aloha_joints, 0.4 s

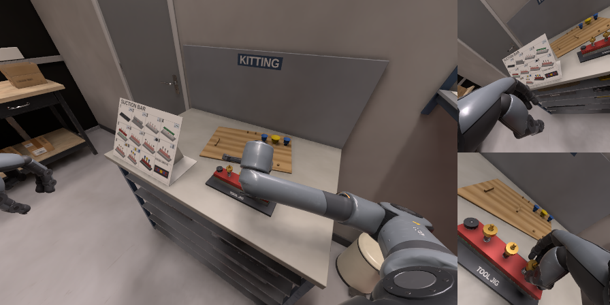R joints 25 56 -36 132 25 -111 96, 503 -242 954, 1 1 -100, 72 -69 0, 23, tips 16 26 124, 25 65 124, 6 67 125, -13 42 57. L joints 75 126 -60 142 105 -51 25, 451 301 1128, 0 0 -100, -96 29 0, 32, tips 17 -22 124, 26 -71 124, 6 -71 124, -13 -40 67. Torso joints 645. Base. Head -17 38. Camera 134 -24 1412, 75 -23 -62, -29 -96 0
[1.311, 2.198, -1.041, 2.483, 1.837, -0.894, 0.430, 0.34, 0.017, -0.022, 0.124, 0.026, -0.071, 0.124, 0.006, -0.071, 0.124, -0.013, -0.040, 0.067, 0.443, 0.981, -0.634, 2.309, 0.433, -1.929, 1.680, 0.24, 0.016, 0.026, 0.124, 0.025, 0.065, 0.124, 0.006, 0.067, 0.125, -0.013, 0.042, 0.057, 0.645, 0.000, 0.000, 0.000, -0.294, 0.671]

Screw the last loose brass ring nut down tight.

[1.310, 2.198, -1.042, 2.482, 1.838, -0.892, 0.428, 0.33, 0.017, -0.022, 0.124, 0.026, -0.071, 0.124, 0.006, -0.071, 0.124, -0.013, -0.040, 0.066, 0.451, 0.977, -0.641, 2.304, 0.434, -1.942, 1.680, 0.30, 0.017, 0.024, 0.124, 0.025, 0.069, 0.124, 0.006, 0.070, 0.125, -0.014, 0.042, 0.057, 0.645, 0.000, 0.000, -0.001, -0.295, 0.671]
